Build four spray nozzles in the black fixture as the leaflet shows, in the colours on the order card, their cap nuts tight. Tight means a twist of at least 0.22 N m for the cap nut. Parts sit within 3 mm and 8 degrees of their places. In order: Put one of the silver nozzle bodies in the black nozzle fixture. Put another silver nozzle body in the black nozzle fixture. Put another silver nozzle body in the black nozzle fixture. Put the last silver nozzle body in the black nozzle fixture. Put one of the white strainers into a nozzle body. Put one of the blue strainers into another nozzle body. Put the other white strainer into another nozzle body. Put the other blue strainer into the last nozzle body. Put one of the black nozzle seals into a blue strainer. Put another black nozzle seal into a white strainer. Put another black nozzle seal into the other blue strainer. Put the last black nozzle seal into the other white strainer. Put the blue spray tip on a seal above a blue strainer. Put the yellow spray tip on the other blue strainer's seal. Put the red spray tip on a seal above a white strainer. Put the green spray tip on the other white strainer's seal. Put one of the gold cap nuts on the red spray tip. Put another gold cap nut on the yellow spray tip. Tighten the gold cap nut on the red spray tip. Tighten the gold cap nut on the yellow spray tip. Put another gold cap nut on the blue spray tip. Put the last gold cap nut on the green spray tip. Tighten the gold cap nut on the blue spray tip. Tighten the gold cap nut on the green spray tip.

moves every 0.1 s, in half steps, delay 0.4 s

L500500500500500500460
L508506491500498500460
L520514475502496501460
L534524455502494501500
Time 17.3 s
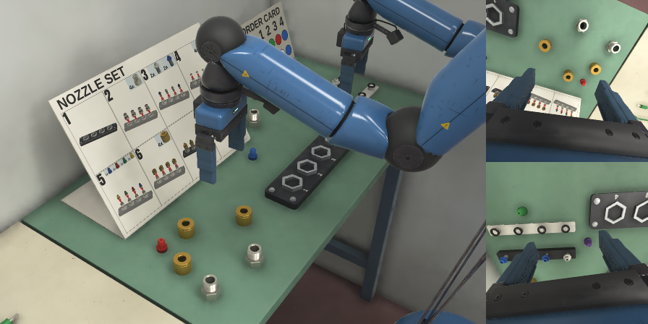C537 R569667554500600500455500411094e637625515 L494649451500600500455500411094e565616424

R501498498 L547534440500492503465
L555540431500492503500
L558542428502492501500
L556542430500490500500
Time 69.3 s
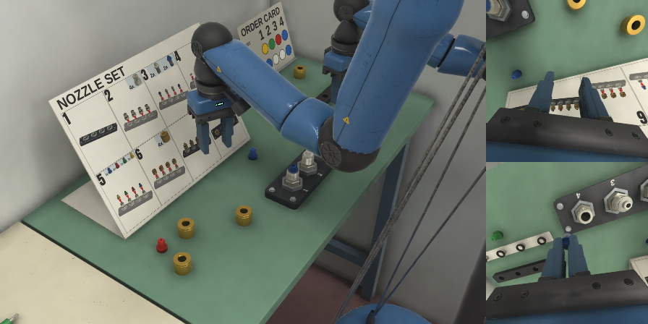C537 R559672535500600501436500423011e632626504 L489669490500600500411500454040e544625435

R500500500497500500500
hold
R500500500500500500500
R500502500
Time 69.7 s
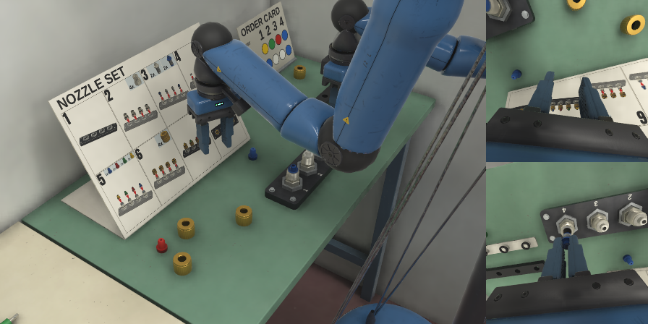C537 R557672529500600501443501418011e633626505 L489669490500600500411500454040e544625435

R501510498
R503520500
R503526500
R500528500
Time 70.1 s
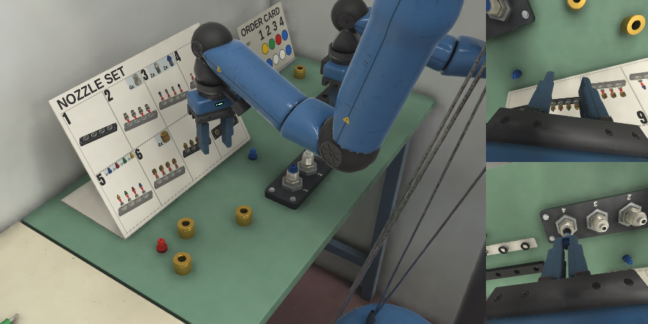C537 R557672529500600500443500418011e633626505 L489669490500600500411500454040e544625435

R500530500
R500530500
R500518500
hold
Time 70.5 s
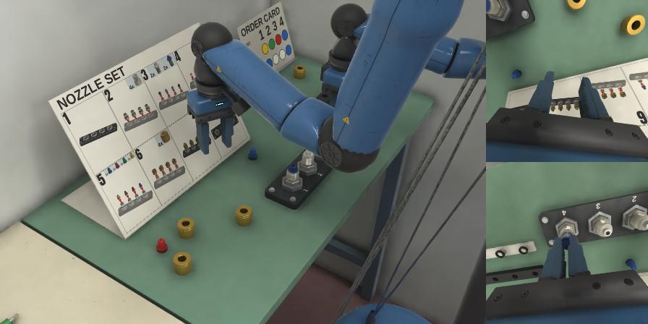C537 R558678529500600500443500418011e633626505 L489669490500600500411500454040e544625435

R500502500
hold
R500500500
hold
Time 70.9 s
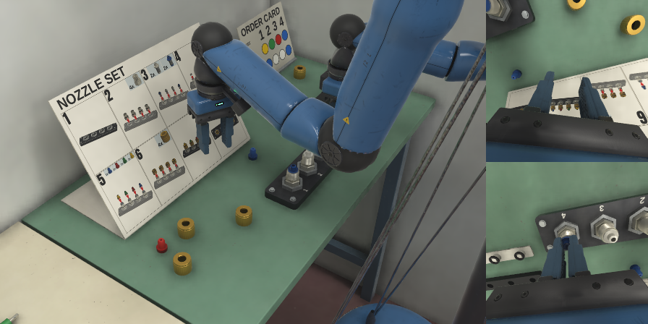C537 R558682529500600500443500418011e634626505 L489669490500600500411500454040e544625435

hold
hold
R500500500500500500529
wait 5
R500498500
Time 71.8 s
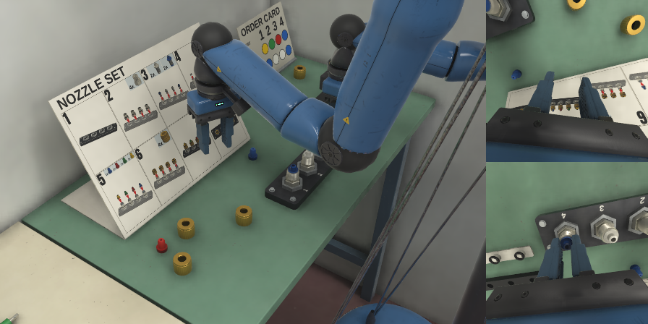C537 R558682529500600500443500418032e634626505 L489669490500600500411500454040e544625435

R500484500
R500466503
R507466525
R516480554
R523500576
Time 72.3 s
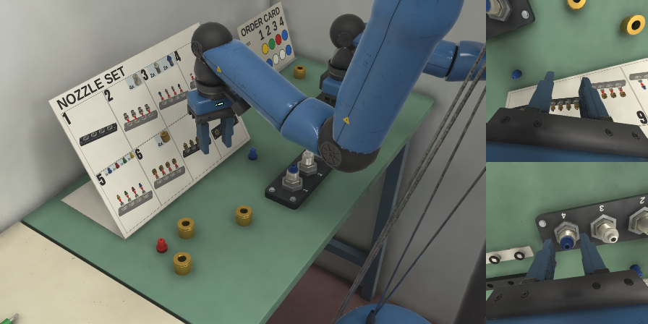C537 R558680529500600500443500418040e634626505 L489669490500600500411500454040e544625435

R527516585
R527528585
R527532582
R518534558
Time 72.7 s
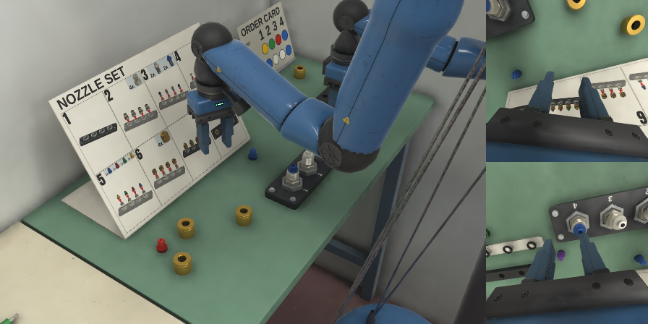C537 R561676539500600500443500418040e631626503 L489669490500600500411500454040e544625435

R509536529
R504526511
hold
hold
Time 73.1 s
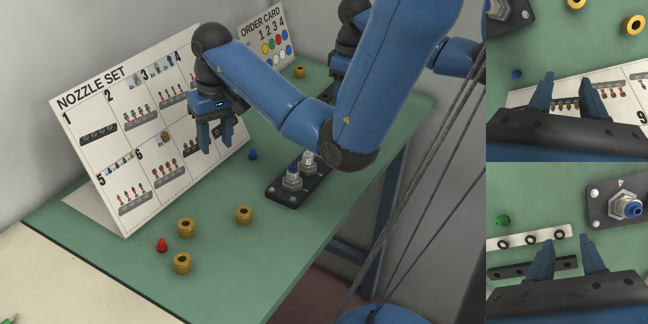C537 R566683556500600499443499418040e626626503 L489669490500600500411500454040e544625435

R501514498
R501528498
R500532500
R500528500
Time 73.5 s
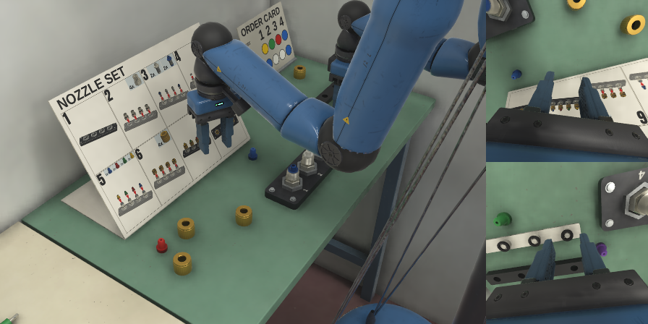C537 R566686557500600500443500418040e626627504 L489669490500600500411500454040e544625435

R501516498
hold
hold
hold
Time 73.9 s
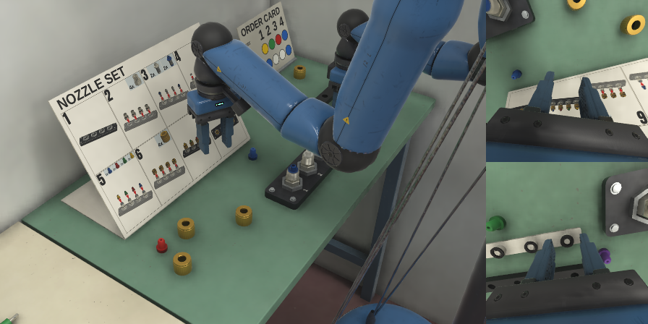C537 R566693557500600500443500418040e625627504 L489669490500600500411500454040e544625435

R500500500500500500476
hold
hold
hold
hold
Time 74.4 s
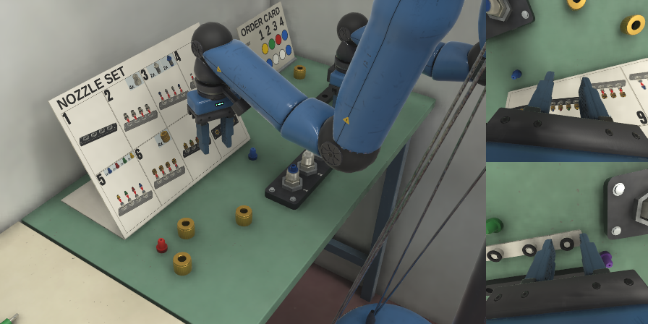C537 R566693557500600500443500418040e626627504 L489669490500600500411500454040e544625435

hold
R498488499
R498466496
R493444486
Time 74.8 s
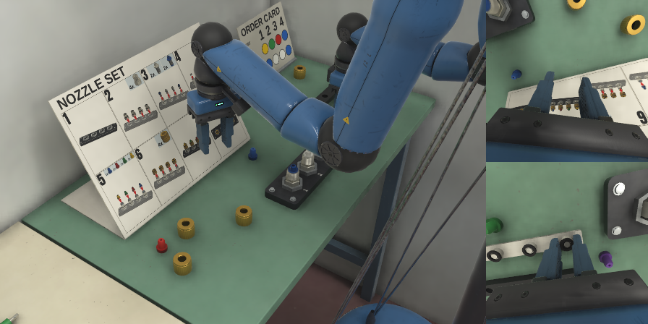C537 R566693557500600500443500418021e626627504 L489669490500600500411500454040e544625435

R485430471
R474436451
R463454430
R455476418
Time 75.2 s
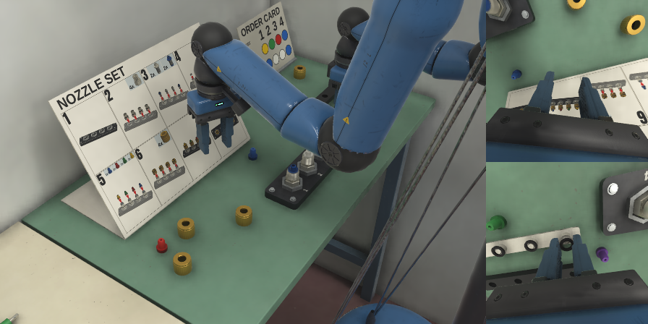C537 R566686555500600500443500418021e626626503 L489669490500600500411500454040e544625435

R452492412
R450500411
R450502411
R450502408
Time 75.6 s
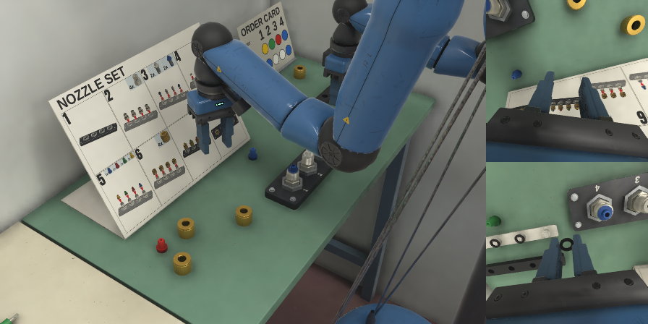C537 R558676541500600501443501418021e628626505 L489669490500600500411500454040e544625435

R450502408
R452502410
R452502410
R450502408
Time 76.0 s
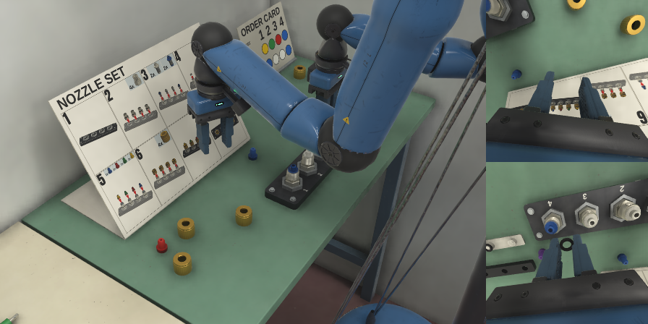C537 R547676522500600501443501418021e626627508 L489669490500600500411500454040e544625435

R450502411
R457502422
R469502441
R481500464
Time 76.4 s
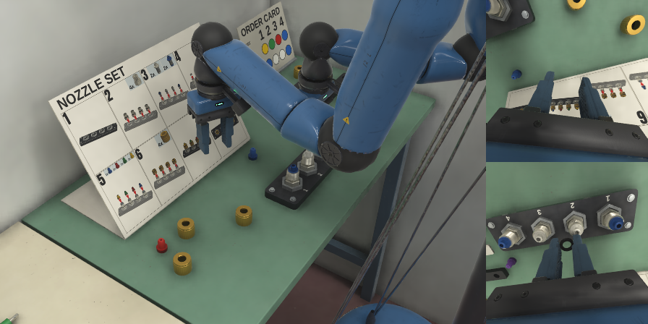C537 R537676502500600501443501418021e616627509 L489669490500600500411500454040e544625435

R492500485
R498500496
hold
hold
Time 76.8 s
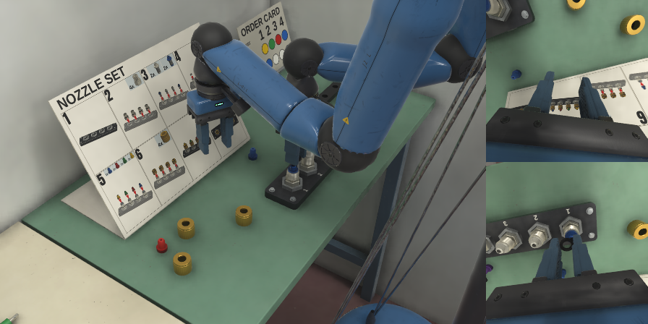C537 R530677489500600500443500418021e607626506 L489669490500600500411500454040e544625435

R500506500496500499500
R500514503494500498500
R500518503496500499500
R500516500
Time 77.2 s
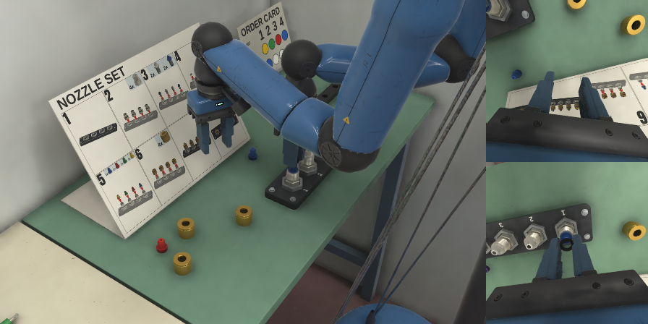C537 R530677488500600500443500418021e607626506 L489669490500600500411500454040e544625435

R500516500
R500514500
R500508500
hold
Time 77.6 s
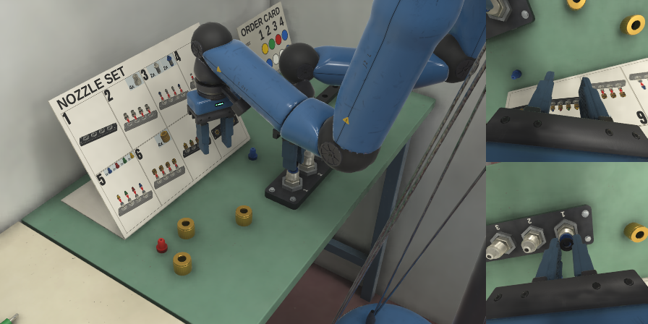C537 R529680489501600497443498418021e607626507 L489669490500600500411500454040e544625435

hold
R501500498498500499519
hold
hold
hold
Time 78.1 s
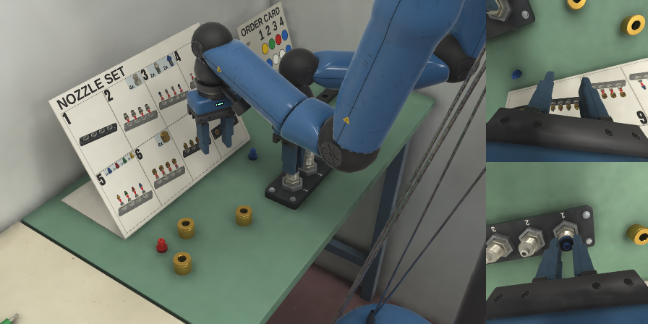C537 R529682489501600497443498418021e607626507 L489669490500600500411500454040e544625435

hold
hold
R500486503
R500462503
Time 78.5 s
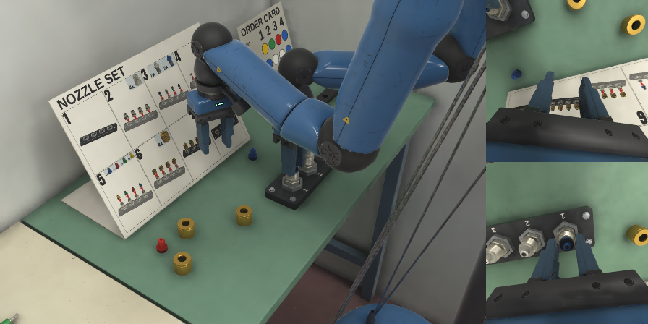C537 R530682489501600496443497418040e607626507 L489669490500600500411500454040e544625435

R508442515
R521430534500502500500
R536446559503504500500
R548478579503506500500
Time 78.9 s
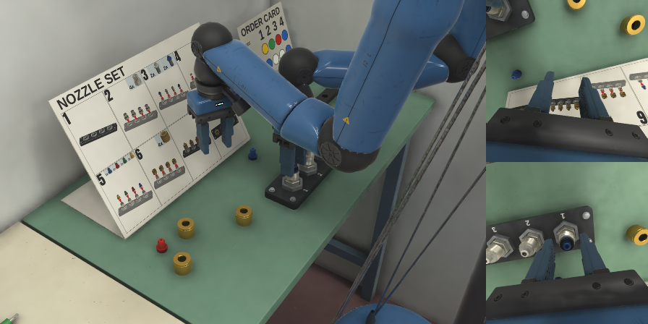C537 R530680489501600496443497418040e607626507 L489669490500600500411500454040e544625435

R554504590501508498500
R554518593500508500500
R554522593502508501500
R554524593503508500500
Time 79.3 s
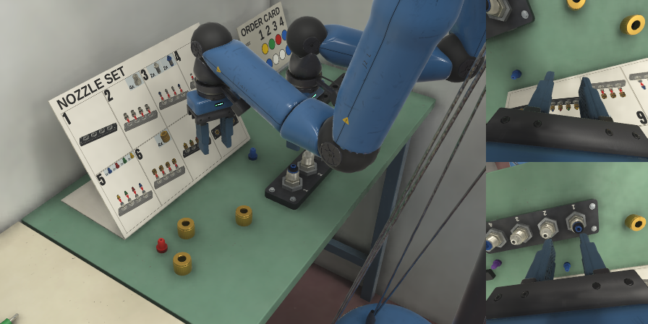C537 R535668498500600497441498419040e614627509 L489669490500600500411500454040e544625435

R554524593504508498500
R555522591503508500500
R554522593503508500500
R556524594503508500500
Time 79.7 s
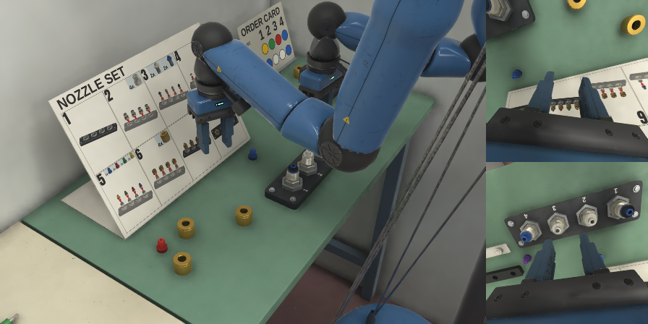C537 R547671519500600497436497423040e625627508 L489669490500600500411500454040e544625435

R556524594503506500500
R556522594503506500500
R554522593504508498500
R554522593503508497500
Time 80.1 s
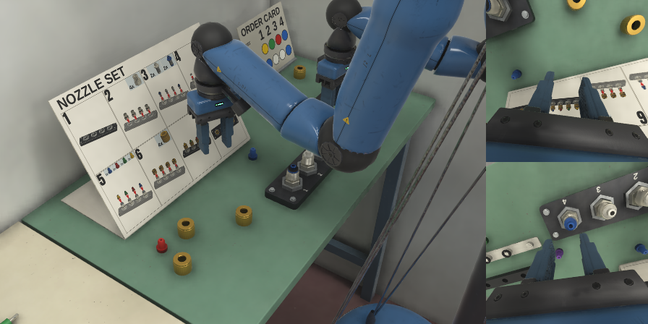C537 R558676539500600498432498427040e629626504 L489669490500600500411500454040e544625435

R554522593501508498500
R554522593503508500500
R549520583504506498500
R538516563504504498500
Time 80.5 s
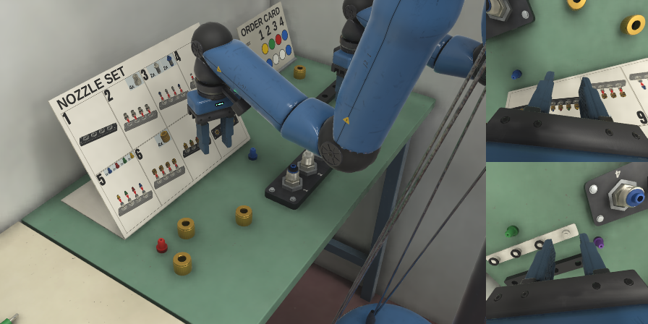C537 R570681560500600498428499431040e625627503 L489669490500600500411500454040e544625435

R522510538503504500500
R510502516
hold
hold
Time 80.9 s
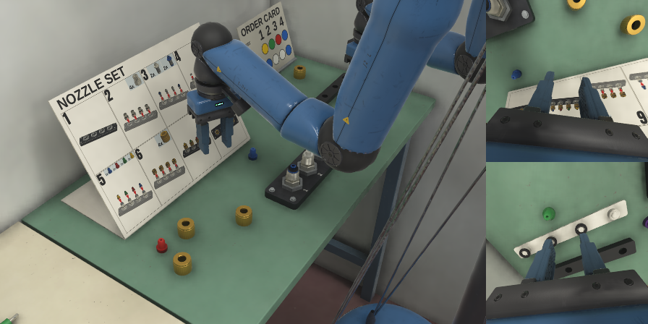C537 R581685578500600499425499434040e620627509 L489669490500600500411500454040e544625435

hold
hold
R500514500
R500528500
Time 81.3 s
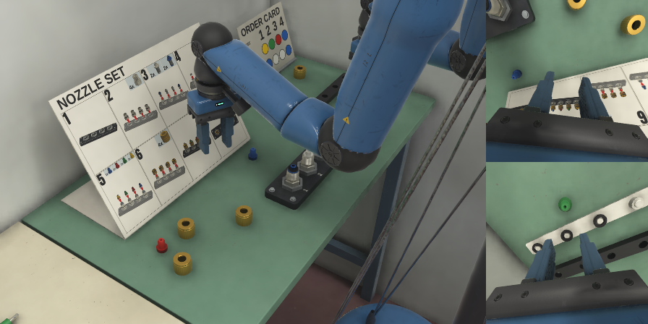C537 R583686582500600500424500436040e619627510 L489669490500600500411500454040e544625435

R500532500
R500528500
R500516500
hold
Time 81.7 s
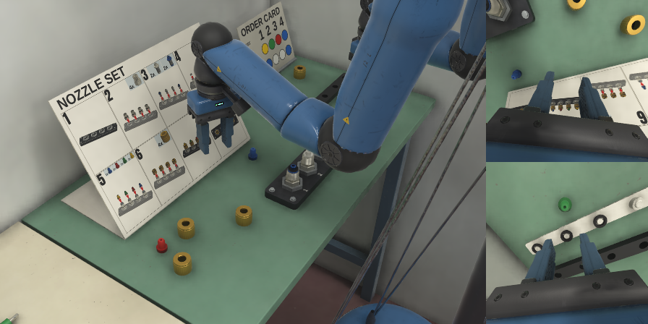C537 R583688582500600500424500435040e619627510 L489669490500600500411500454040e544625435

hold
R501500498498500499476
hold
hold
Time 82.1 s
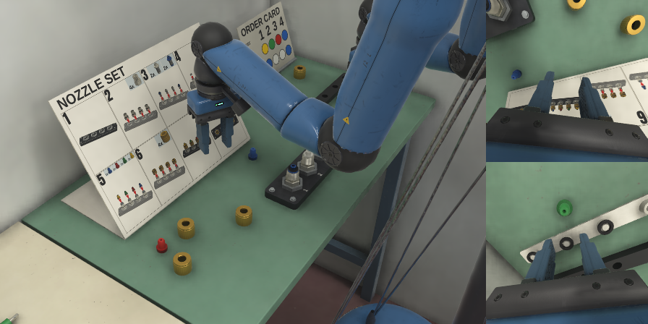C537 R583693582500600500424500435040e619627510 L489669490500600500411500454040e544625435

hold
hold
hold
hold
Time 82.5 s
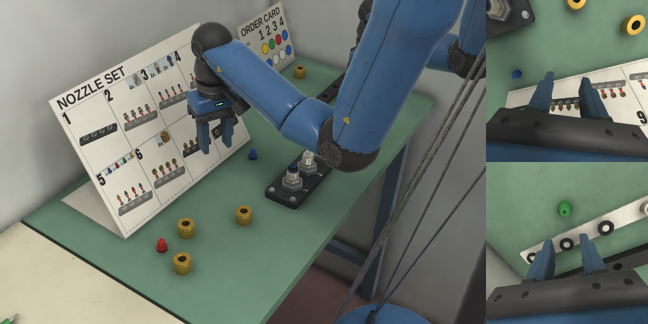C537 R583693581500600499424500435039e619627511 L489669490500600500411500454040e544625435

hold
R500496500
R498478499
R497456495
R490438481
R482430463500500500500
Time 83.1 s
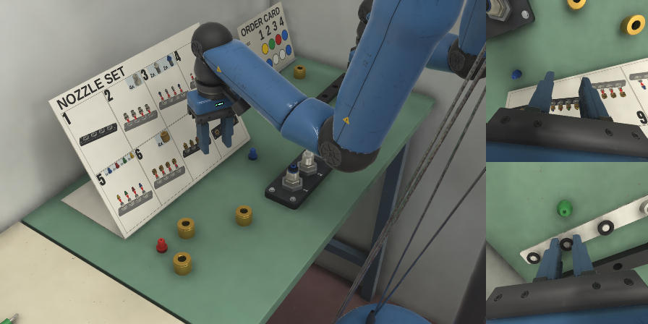C537 R583693581500600499424500435020e619627511 L489669490500600500411500454040e544625435

R471444442
R461464426
R456484416
R453496414
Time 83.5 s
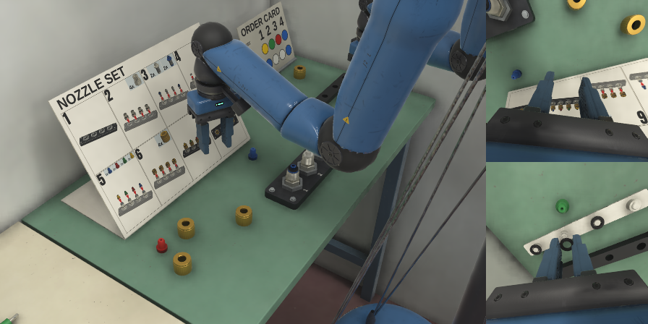C537 R582682579500600500424500436020e620627508 L489669490500600500411500454040e544625435

R452502412
R453504411
R453504411
R453504411
